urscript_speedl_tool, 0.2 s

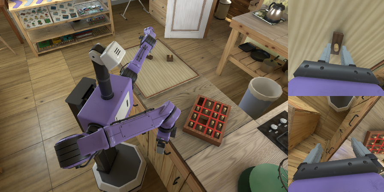R 82 730 374, 0 100 0, 30 0 96, 94. L 40 996 1417, 0 100 0, 63 0 78, 34. Base. Camera 1067, 0 75 66, 100 0 0

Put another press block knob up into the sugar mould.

speedl(in_tool([0.000, 0.000, 0.000, 0.00, 0.00, 0.00]), a=5) # right
rq_move(0) # right
speedl(in_tool([-0.002, -0.003, 0.025, 0.00, 0.00, 0.00]), a=5) # left
rq_move(163) # left
set_base([0.000, 0.000, 0.00])
